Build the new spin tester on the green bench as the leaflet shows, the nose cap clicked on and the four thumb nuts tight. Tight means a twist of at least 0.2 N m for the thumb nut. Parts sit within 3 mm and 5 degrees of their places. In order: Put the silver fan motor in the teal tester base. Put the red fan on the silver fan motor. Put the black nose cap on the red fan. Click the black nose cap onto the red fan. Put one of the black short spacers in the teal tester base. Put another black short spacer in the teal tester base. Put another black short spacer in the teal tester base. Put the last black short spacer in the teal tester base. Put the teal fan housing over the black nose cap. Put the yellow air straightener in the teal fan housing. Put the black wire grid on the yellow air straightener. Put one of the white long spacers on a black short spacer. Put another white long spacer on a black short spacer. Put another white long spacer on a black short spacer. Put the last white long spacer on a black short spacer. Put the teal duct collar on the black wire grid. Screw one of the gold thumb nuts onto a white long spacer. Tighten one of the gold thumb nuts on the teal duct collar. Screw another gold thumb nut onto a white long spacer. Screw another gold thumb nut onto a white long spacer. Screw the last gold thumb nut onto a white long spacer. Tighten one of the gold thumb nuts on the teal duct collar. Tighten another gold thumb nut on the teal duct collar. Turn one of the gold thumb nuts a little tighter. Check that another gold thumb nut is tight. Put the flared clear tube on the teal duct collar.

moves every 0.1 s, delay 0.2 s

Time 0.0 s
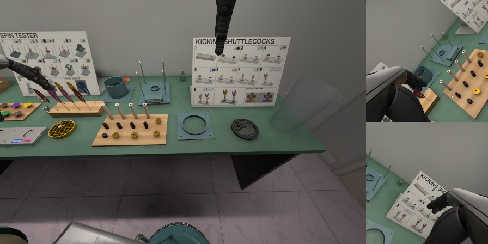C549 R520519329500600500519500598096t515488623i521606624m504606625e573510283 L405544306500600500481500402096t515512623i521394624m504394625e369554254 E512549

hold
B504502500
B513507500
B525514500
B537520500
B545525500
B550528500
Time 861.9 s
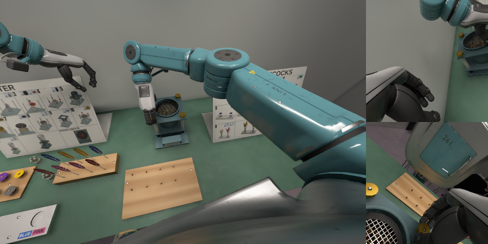C553 R470592327500600500512500401017t515530624i521562625m504564625e524538317 L410568344500600500444500417019t515470625i521436626m504436625e391548261 E481553

R500500499500514500500t500511498i500492498
R499500499500519500500t500512497i500491498m501495499
R499500500500524500500t500511497i500493498m501496499
R499501500500528501500e531499510
R499501500500529501500t501512496i499492497
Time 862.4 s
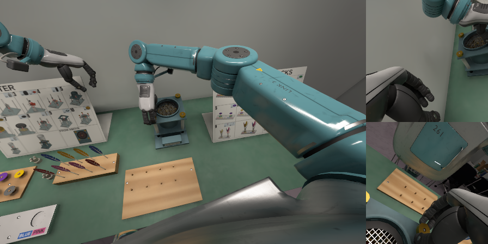C553 R470592326501600501492501400017t515530624i521561625m504563625e530538320 L410568344500600500444500417019t515470625i521436626m504436625e391548261 E481553

R500500500500529501500t501514496i499491497m500495498
R499500500499529501500t501515496i499490497m500494498
R499500500499529500500e529495504
R499500500500529500500
R499501500500529500500
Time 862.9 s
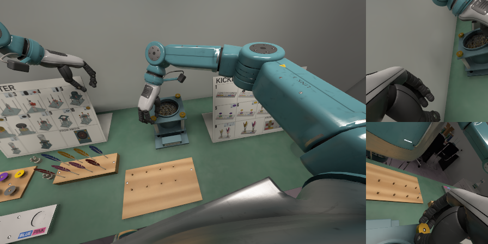C553 R470592326500600501443501418017t515530624i522561625m504563625e547538324 L410568345500600500444500417019t515470625i521436626m504436625e391548261 E481553

R500500501500529501500t501514496i499492497m500495498
R500500501500529501500t501516495i499491497e520485499
R499500501500529500500
R499500501500529500500
R499501501500529500500
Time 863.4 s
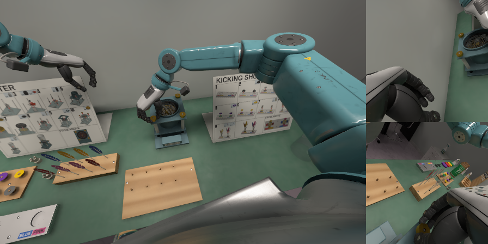C553 R470592326500600501409501458017t515530624i522561625m504563625e559533325 L410568344500600500444500417019t515470625i521436626m504436625e391548261 E481553

R499500501500529500500e501470496
R500500501500529500500
R500501501500529500500
R500501501500529500500
R500501501500530500500
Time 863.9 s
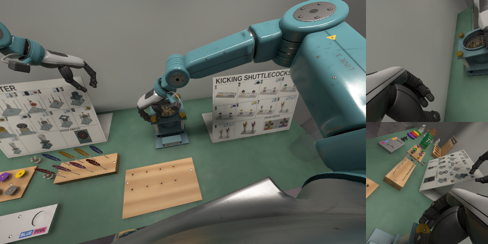C553 R470593326501600501400501509017t515530624i522561625m504563625e561520324 L410569345500600500444500417019t515470625i521436626m504436625e391549261 E481553

R500500501500530500500
R500500501500530500500
R500500501500530501500
R500500501500529500500e480500499
R500500501500529500500t501513496i499492497
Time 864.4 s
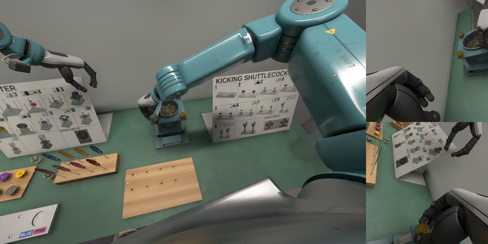C553 R469593326501600500419500558016t515531624i522561625m504563625e557518324 L410569345500600500444500417019t515470625i521436626m504436625e392549261 E481553

R500500501500528500500t501514496i499491497m500494498
R500500501500524500500t501513496i499492497
R500500501501519500500t501510497i499494498m500495498e481498497
R500501500501514500500
R500500500500509500500
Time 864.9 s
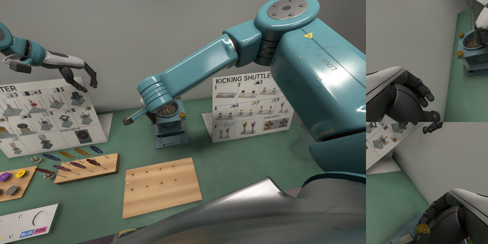C553 R469593327500600500457500590017t516530624i521561625m504563625e547520323 L410569345500600500444500417019t515470625i521436626m504436625e392549261 E481553

hold
R500500500500501499500
hold
R500500500500500500500
Rt500509498i500495499m500496499
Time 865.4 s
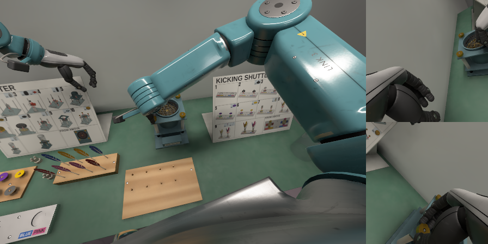C553 R469592326500600500471500596017t516530624i521561625m504563625e542519322 L410568345500600500444500417019t515470625i521436626m504436625e391548261 E481553

Rt500504499i500498499m500498499
Rt500499500i500501500m500501500
Rt500499500
Rt500498500i500502500m500502500
Rt500498500i500502500m500502500
Rt500496500i500505500m500504500
Rt500496500i500506500m500504500
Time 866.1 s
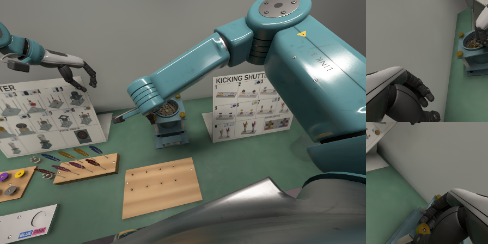C553 R469592326500600500471500596021t515528624i521563625m504565625e542519322 L410568345500600500444500417019t515470625i521436626m504436625e391548261 E481553

Rt500498500
Rt500499500
hold
hold
R500499500500497500500m501501500
R501497500500494500500
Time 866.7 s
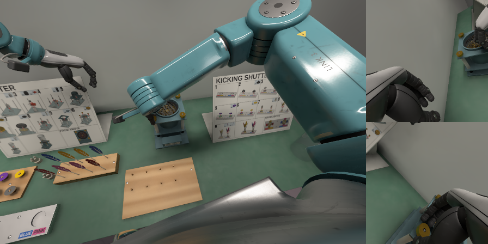C553 R469592326500600500471500596030t515524624i521569625m504569625e542519322 L410568345500600500444500417019t515470625i521436626m504436625e391548261 E481553

R501496500500488500500
R500496500500482500500
R500498499500472500500e523497502
R501500499500463500500
R502500500499458500500
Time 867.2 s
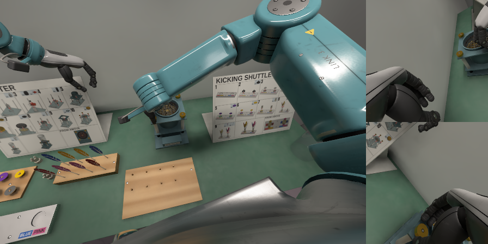C553 R469591326500600501455500589031t515524624i521569625m504570625e547518323 L410568345500600500444500417019t515470625i521436626m504436625e391548261 E481553

R501500500499457500500
R501500500499461500500e515492498
R501500500500466500500
R500499500500468500500
R500499501500469500500e507519504
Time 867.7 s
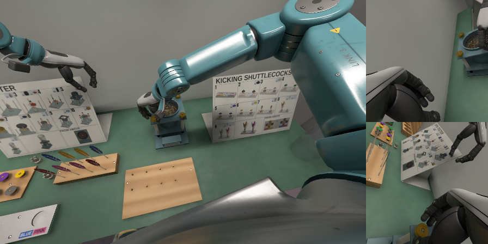C553 R470591326501600500407501538031t515524624i521569625m505570625e559517323 L410569345500600500444500417019t515470625i521436626m504436625e391549261 E481553

R500499501500469501500e508537507
R501501500500466500500e504547506
R501501500500461500500
R501500500500458500500
R500501500500457500500
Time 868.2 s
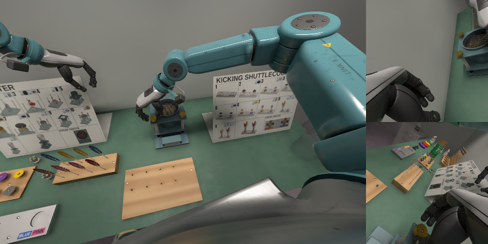C553 R470590326501600501402501481031t515524624i521569625m505570625e562528325 L410568344500600500444500417019t515470625i521436626m504436625e391548261 E481553

R500500501500457500500
R500500501500457500500
R500500500500456499500e454501494
R500501500501456499500
R500501501501462499500e457494488
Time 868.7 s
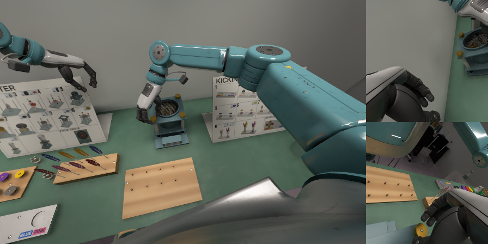C553 R470591326499600500443500418031t515524624i521569625m505570625e547540324 L410569345500600500444500417019t515470625i521436626m504436625e391548261 E481553

R500501501501472499500
R501502501501480499500
R501504501501485500500
R500503501501489500500
R500502500501492499500
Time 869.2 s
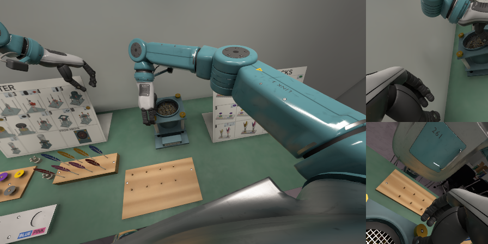C553 R470591326500600499500499400031t515524624i521569625m505570625e528538319 L410568344500600500444500417019t515470625i521436626m504436625e391548261 E481553

hold
hold
hold
Rt500502500i500497500m500498500
R500500500t500505500i500495500m500495500
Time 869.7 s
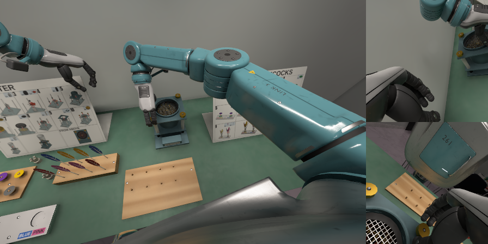C553 R470592326501600500512500401031t515524624i521569625m505570625e524538317 L410568344500600500444500417019t515470625i521436626m504436625e391548261 E481553

R500500500500499500500i500495500
Rt500504500i500495500m500495500
Rt500501500i500495500m500495500
Rt500499500i500494500m500495500
Rt500503499i500498499m500500499
Rt501511498i499495498m500499499
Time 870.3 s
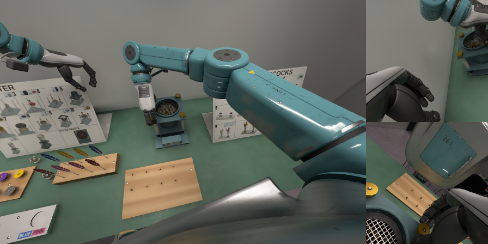C553 R470592326501600500513500401021t515528624i521563626m505564625e524538317 L410568344500600500444500417019t515470625i521436626m504436625e391548261 E481553

Rt501517496i499492497m500497498
Rt501513496i499493497
Rt501509498i500494498m500497499
hold
hold
Rt501510497
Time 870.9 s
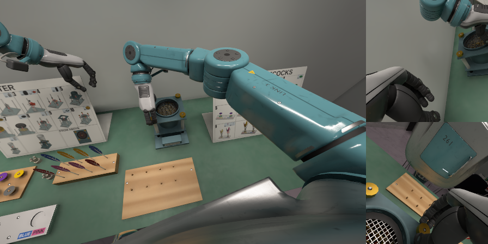C553 R470592326501600500513500401018t515529624i522561625m504564625e524538317 L410568344500600500444500417019t515470625i521436626m504436625e391548261 E481553

R500500500500501500500
R500500500500504500500
R500500500500508501500
R500500500500513501500
R499500499500518500500e519498507
R499500499500523500500
R500500499500527500500
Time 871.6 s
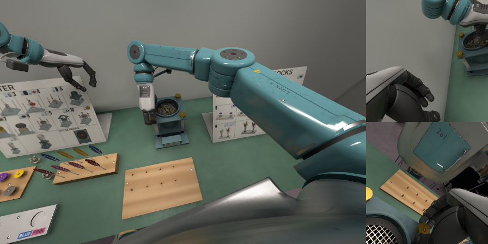C553 R470592326500600500501500400018t515530624i522562625m504564625e527539319 L410568344500600500444500417019t515470625i521436626m504436625e391548261 E481553

R500500500500529500500
R499500500500529501500e532498508
R499500500500529501500
R500500500500529501500t501511497i499493498m500496499
R499500500500529500500t501509498i499494499m500497499
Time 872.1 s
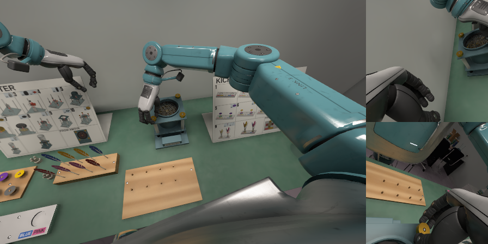C553 R470592326500600501450501413018t515529624i522561625m504564625e542539324 L410568345500600500444500417019t515470625i521436626m504436625e391548261 E481553

R499500500500529500500e525491502
R499500500499529501500i499494498
R499500500499529501500t500511497
R499500500500529500500t500512496i499493497m500496498
R499500500500529500500t501514496i499492497e512478499
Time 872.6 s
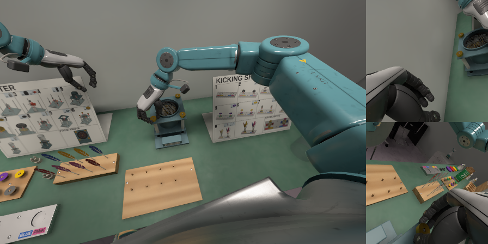C553 R470592326500600500413500450018t516529624i521561625m504563625e557535325 L410568345500600500444500417019t515470625i521436626m504436625e391548261 E481553

R499500501500529501500t501514496
R500500501500529500500
R500500501500529500500
R499500501500529500500
R499500501500529500500
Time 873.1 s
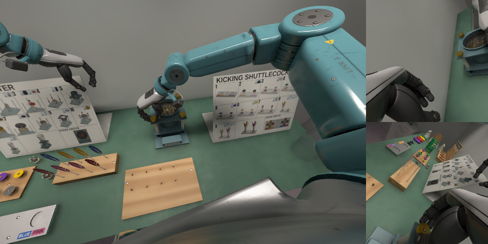C553 R470592326501600501400501501017t515530624i521561625m504563625e562523324 L410568344500600500444500417019t515470625i521436626m504436625e391548261 E481553

R499500501500529500500
R500500501500530501500
R500500501500530501500
R499500501500529500500
R499500501500529500500e480499499
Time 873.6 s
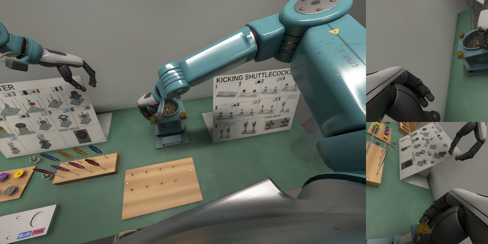C553 R470592326500600501414500551017t515530624i521562625m504563625e559518323 L410568344500600500444500417019t515470625i521436626m504436625e391548261 E481553

R500500501500529500500
R500500501500529500500
R500500501500525500500
R500500500500521500500
R500500500500516500500e484498497
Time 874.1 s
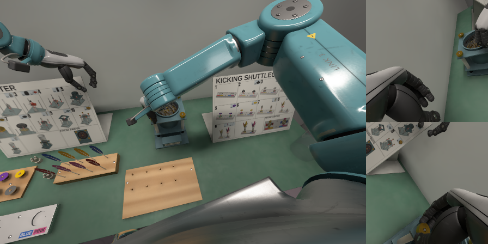C553 R469593326500600500451500587017t515530624i521561625m504563625e549520323 L410569345500600500444500417019t515470625i521436626m504436625e391548261 E481553

R499500500501511500500
hold
R500500500500502500500
hold
hold
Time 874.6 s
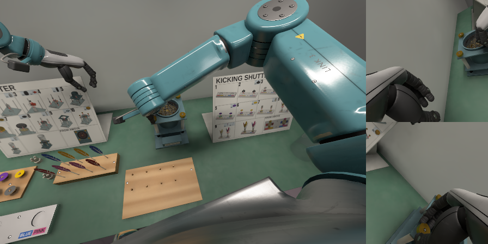C553 R469593326500600501471499596017t515530624i521561625m504564625e542520322 L410568345500600500444500417019t515470625i521436626m504436625e391548261 E481553

Rt500507498i500496499m500497499
Rt501500500i500500501m500499500
Rt500499500i500501500m500501500
Rt500499500i500502500m500502500
Rt500498500m500503500
Rt500498500i500503500m500503500
Rt500496500i500503500m500503500
Rt500498500i500504500
Rt500498500i500504500
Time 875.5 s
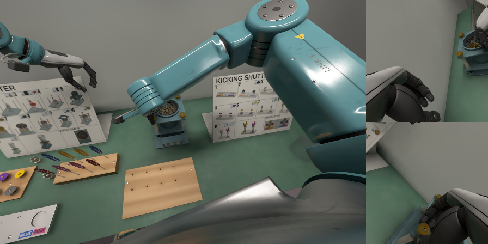C553 R469593326500600501471499596024t515527624i521564625m504567625e542520322 L410568345500600500444500417019t515470625i521436626m504436625e391548261 E481553

Rm500501500
hold
hold
hold
R500498500500497500500
R500497500500493500500
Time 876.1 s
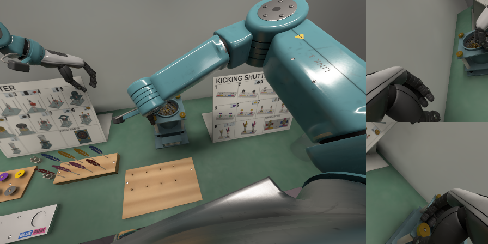C553 R469593326500600501471500596030t515524624i521569625m504569625e542520322 L410568345500600500444500417019t515470625i521436626m504436625e391548261 E481553

R501496500500488500500
R501496500500482500500
R501498500500472500500
R501499500500463500500e530498502
R501500500499458499500
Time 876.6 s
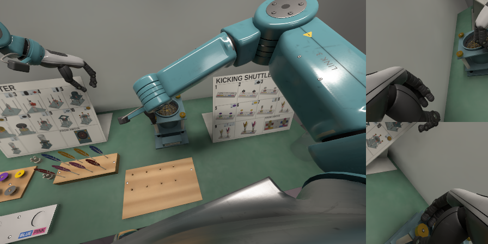C553 R469591326500600501455500589030t515524624i521570625m504569625e547519323 L410568345500600500444500417019t515470625i521436626m504436625e391548261 E481553

R501500499499457499500
R501500500499461500500e516496499
R501500500499465501500e508492498
R500499501500467501500
R499498501500468501500e507521504
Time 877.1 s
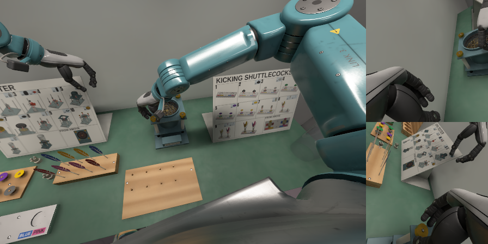C553 R470590326501600500407501538030t515524624i521570625m504570625e560517323 L410568344500600500444500417019t515470625i521436626m504436625e391548261 E481553

R500500500500468500500e507541506
R502501500500464500500e500547505
R502501501500460500500
R501502500500457500500
R500500500500456500500
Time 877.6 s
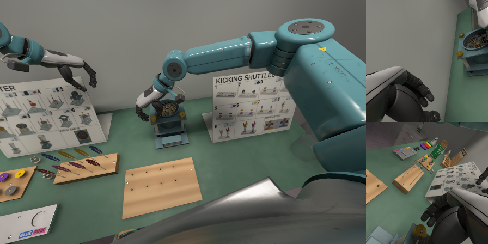C553 R469591326500600501402500479030t515524624i521570625m504570625e562530325 L410568345500600500444500417019t515470625i521436626m504436625e391548261 E481553

R500500500500457500500
R500500500501457500500
R501501501501457499500e454499493
R500500501501457499500
R500500501501464499500e457493488
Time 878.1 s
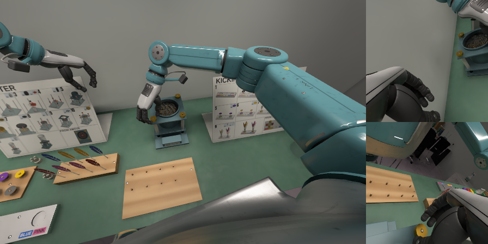C553 R470591326499600500445499416030t515524624i521570625m504570625e546540324 L410568345500600500444500417019t515470625i521436626m504436625e391548261 E481553

R500501500501473499500
R501502501501481499500
R500504501501486499500
R500504501501490500500
R500503501501493500500
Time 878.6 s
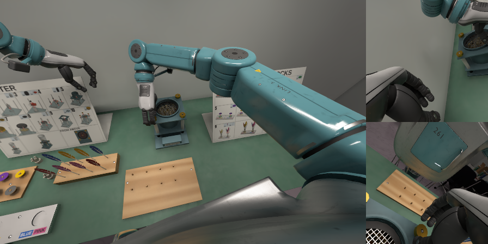C553 R470591327500600499501499400030t515524624i521570625m504570625e527539319 L410569345500600500444500417019t515470625i521436626m504436625e391548261 E481553

R501501500501496499500
hold
hold
Ri500499500m501499500
Rt500504500i500495500m501495500
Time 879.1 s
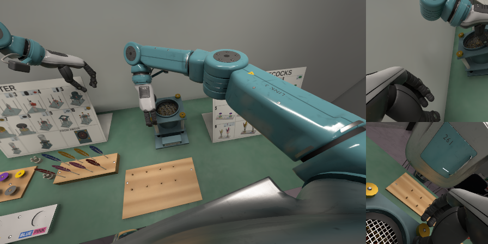C553 R470593327500600500512500401030t515524624i521570625m504570625e524539317 L410569345500600500444500417019t515470625i521436626m504436625e391548261 E481553

Ri500495500
Ri500495500m500495500
Rt500500501i500495500m500495500
Rt500498500i500495500m500495500
Rt500501500i500499500m499500500
R500501501t501509498i500496498m500499499
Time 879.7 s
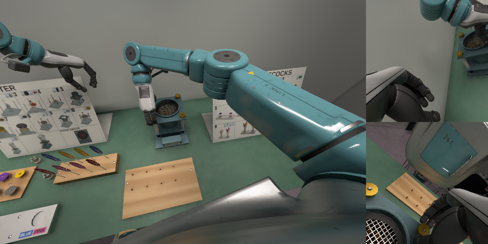C553 R470593327501600501512501401022t515527624i521564626m504564625e524539317 L410569345500600500444500417019t515470625i521436626m504436625e391548261 E481553

Rt501514497i499492497m500497498
Rt501511497
Rt501508498i499493498
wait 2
R499500500500504500500
R499500500500508501500
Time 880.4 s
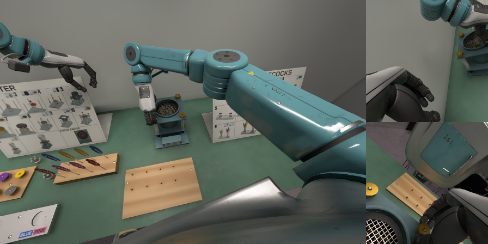C553 R470593327501600501512500401019t515529624i521562625m504563625e524539317 L410569345500600500444500417019t515470625i521436626m504436625e391548261 E481553

R499500500500513501500
R499500500500518500500t501510497i500492497e520499509
R499500500500523500500t501512497i500491497m500496499
R500500500500527500500t501513496i499490496m500496498
R500500500500529501500i499490497
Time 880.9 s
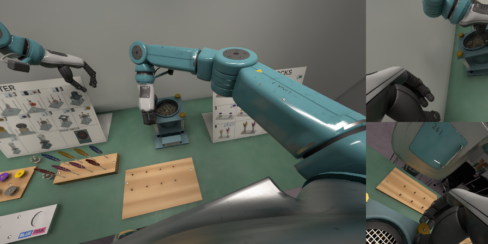C553 R470592326501600501490501401019t515529624i522562625m504563625e529539320 L410568344500600500444500417019t515470625i521436626m504436625e391548261 E481553

R500500500500529501500e533498508
R499500500499529501500
R499500500499529501500
R499500500500529501500
R499500500500529500500t500510497i499492497m501497499e526491502
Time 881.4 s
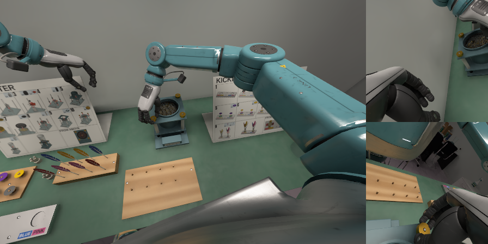C553 R470592326500600501442501419018t515529624i522562625m504562624e546538324 L410568344500600500444500417019t515470625i521436626m504436625e391548261 E481553

R499500500500529500500t500509498i499493498
R499500500500529500500t501511497
R500500500500529501500t501513497i499491497
R500500500500529501500e513480498
R499500500500529500500m500496499
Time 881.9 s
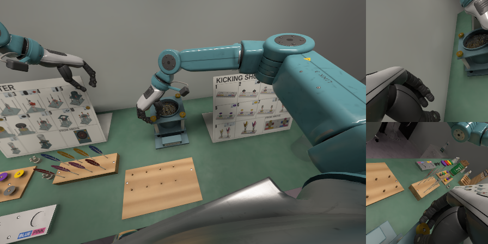C553 R470592326501600501409501459018t515529624i522562625m504562624e559534325 L410568344500600500444500417019t515470625i521436626m504436625e391548261 E481553

R499500501500529500500
R499500501499529501500
R500500501499529500500
R500500500500530500500
R499500500500530500500t502511497i499492498m500497499
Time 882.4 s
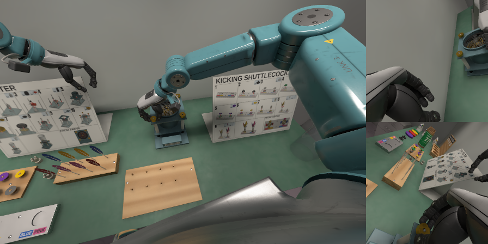C553 R469593326500600500401500511018t514529624i522561625m504562625e562523324 L410569345500600500444500417019t515470625i521436626m504436625e391549261 E481553

R499500501500530500500t502509498i499493498
R500500501500529500500t502511497i499492498e488501501
R500500501500529500500t501508498i499493498m500498499
R500500501500529500500
R500500500500530500500t501509498m500497499
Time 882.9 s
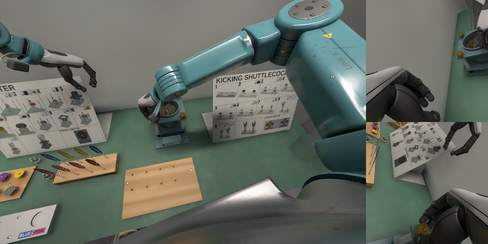C553 R469592326501600500420500560018t515529624i522562625m504563625e558520324 L410568344500600500444500417019t515470625i521436626m504436625e391548261 E481553

R500500500501529500500t501509498m500498499
R500501500501525500500e478499497
R500501500500520500500
R500500500500516500500
R500501500500511500500
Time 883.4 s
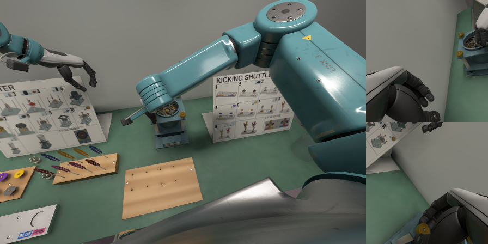C553 R469593326500600501458500591019t515529624i521562625m504563625e548522323 L410568345500600500444500417019t515470625i521436626m504436625e391549261 E481553

R500501500500506500500m501497499
R500500500
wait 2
Rt501504499i500497499m500499500
Rt500501500i500500501m499500500
Rt500499500i500501500m500501500
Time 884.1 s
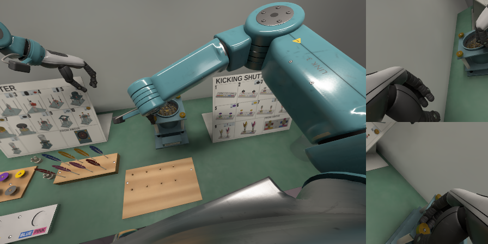C553 R469593326500600501471500596020t514528624i522563626m504563625e543522323 L410569345500600500444500417019t515470625i521436626m504436625e391549261 E481553

Rt500498500i500501500m500502500
Rt500498500i500502499m501503500
Rt500497500i500503500m500503500
Rt500497500i500504500m500504500
Ri500505500
Rt501499500
Rm500501500
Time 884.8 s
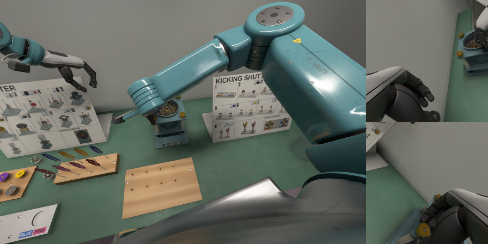C553 R469593326500600500471500596028t514525624i522567626m504568625e543522323 L410569345500600500444500417019t515470625i521436626m504436625e391549261 E481553

hold
hold
R500499500500497500500
R500497500500493500500
R501496500500488500500
R501496500500482500500
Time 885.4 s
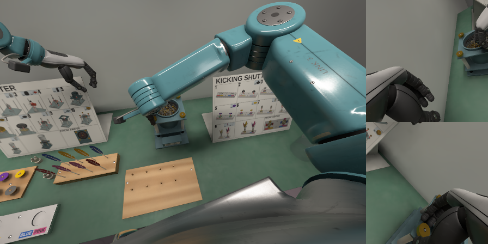C553 R469593326500600500468500595031t515524624i522570625m504570625e543522323 L410569345500600500444500417019t515470625i521436626m504436625e391549261 E481553

R501497500500471500500e524495502
R500499500500462500500
R501500499499458500500
R502500499499457500500e525497499
R501500499499460500500
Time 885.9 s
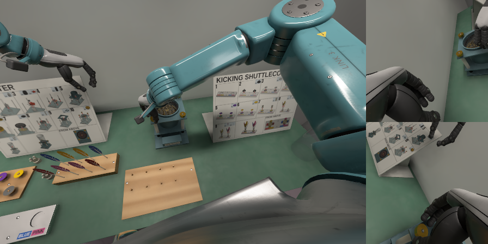C553 R469590326501600501427500569031t515524624i522570625m504570625e554520323 L410568344500600500444500417019t515470625i521436626m504436625e391548261 E481553

R500500501500464500500e507492498
R500501502500467500500
R500499502500468500500
R500499500500467500500e505536505
R501500499500464500500
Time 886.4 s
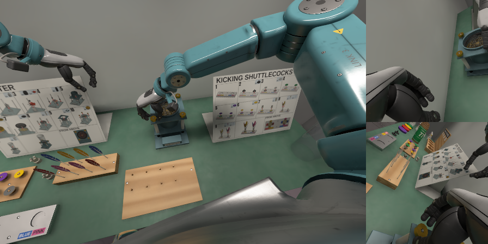C553 R470591326501600501400501508031t515524624i522570625m504570625e561518323 L410568344500600500444500417019t515470625i521436626m504436625e391548261 E481553

R502501500499460500500
R501501500500456500500
R500500500500455500500
R500500500500456500500
R500500500500456500500e457505495
